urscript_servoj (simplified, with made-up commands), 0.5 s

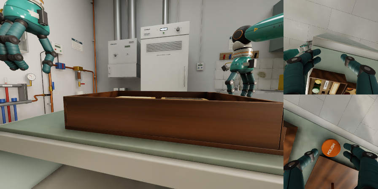R joints 105 84 -66 66 -84 97 -89, 576 -483 910, 0 0 -100, 11 -99 0, 66, tips 0 -42 146, 12 41 147, -12 41 147. L joints 120 74 -63 99 -74 106 45, 508 226 996, 0 0 -100, 98 -19 0, 51, tips 0 35 146, 12 -33 147, -12 -33 147. Torso joints 360. Base. Camera 183 -13 946, 99 -14 -9, -14 -99 0
right: servoj([1.8285, 1.4707, -1.1537, 1.1581, -1.4675, 1.6978, -1.5456])
right: rq_move(122)
right: set_thumb([0.000, -0.042, 0.146])
right: set_index([0.012, 0.041, 0.147])
right: set_middle([-0.012, 0.041, 0.147])
left: servoj([2.0873, 1.2920, -1.0928, 1.7282, -1.2937, 1.8489, 0.7885])
left: rq_move(151)
left: set_thumb([0.000, 0.035, 0.146])
left: set_index([0.012, -0.033, 0.147])
left: set_middle([-0.012, -0.033, 0.147])
set_torso([0.360])
set_base([0.000, 0.000, 0.0000])

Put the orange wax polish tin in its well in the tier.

right: servoj([1.8004, 1.4721, -1.1555, 1.1710, -1.4648, 1.6681, -1.5415])
right: rq_move(121)
left: rq_move(150)
left: set_index([0.012, -0.034, 0.147])
left: set_middle([-0.012, -0.034, 0.147])
set_base([0.000, 0.000, -0.0002])
